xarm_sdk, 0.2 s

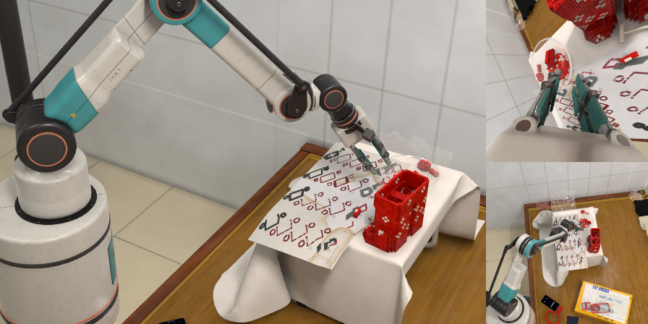R 830 26 390, 55 0 -83, -83 0 -55, 30. Camera 121 -1487 1449, 19 82 -55, 97 -24 -1
arm.set_servo_cartesian([830.0, 25.5, 390.3, -146.3, 0.0, -89.9])
arm.set_gripper_position(214)

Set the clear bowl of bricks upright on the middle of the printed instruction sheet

arm.set_servo_cartesian([832.5, 26.0, 385.5, -146.7, 0.0, -89.9])
